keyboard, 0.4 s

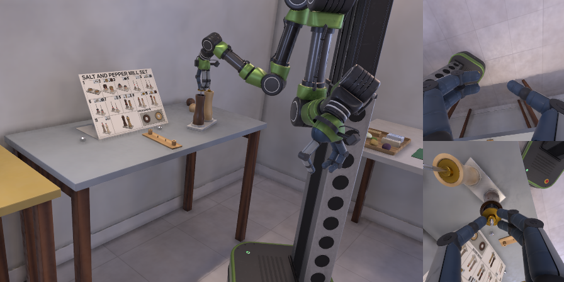R -14 385 1812, 1 100 -1, 48 -2 -88, 17, tips 0 -20 144, 12 14 147, -12 14 146. L 310 372 851, 0 100 0, -87 0 -48, 42, tips 0 30 129, 12 -29 131, -12 -29 131. Base. Camera 605, 3 35 94, 100 -9 0

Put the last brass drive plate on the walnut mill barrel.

R> f10 w1 x15
